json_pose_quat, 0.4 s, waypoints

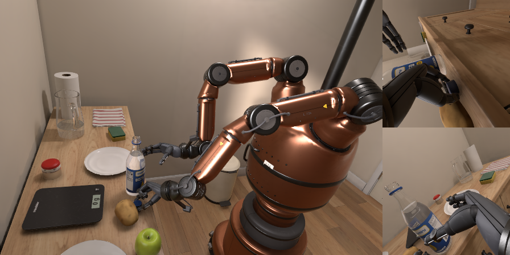R 621 -82 121, 86 50 -13, 50 -86 0, 81, tips 13 -10 103, 18 89 104, 3 90 105, -11 90 102. L 684 39 15, 76 7 -64, -10 99 -1, 17, tips 13 -18 105, 13 -59 106, 5 -37 63, -8 -34 56. Camera 789 641 650, -35 -81 -46, -94 32 13
{"right": {"position": [0.621, -0.082, 0.121], "rotation": [0.173, -0.727, -0.195, -0.635], "gripper": 0.081, "thumb": [0.013, -0.010, 0.103], "index": [0.018, 0.089, 0.104], "middle": [0.003, 0.090, 0.105], "ring": [-0.011, 0.090, 0.102]}, "left": {"position": [0.684, 0.039, 0.015], "rotation": [0.424, -0.049, 0.904, 0.018], "gripper": 0.017, "thumb": [0.013, -0.018, 0.105], "index": [0.013, -0.059, 0.106], "middle": [0.005, -0.037, 0.063], "ring": [-0.008, -0.034, 0.056]}}

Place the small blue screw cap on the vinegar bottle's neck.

{"right": {"position": [0.622, -0.082, 0.120]}, "left": {"position": [0.685, 0.041, 0.025], "gripper": 0.000, "thumb": [0.017, -0.057, 0.087], "index": [0.019, -0.023, 0.087], "middle": [0.005, -0.037, 0.060], "ring": [-0.008, -0.034, 0.053]}}
